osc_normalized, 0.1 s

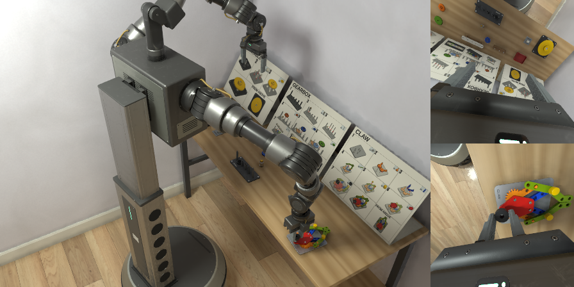R 225 -587 58, 0 0 -100, 97 -22 0, 29. L 538 -13 461, 0 0 -100, 0 100 0, 110. Base. Camera -715 -1220 1449, 50 59 -64, 75 -66 -2

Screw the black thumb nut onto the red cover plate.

[0.003, 0.001, -0.011, 0.000, 0.000, 0.000, 1.00, 0.000, 0.000, 0.000, 0.000, 0.000, 0.000, -1.00, 0.000, 0.000, 0.000]
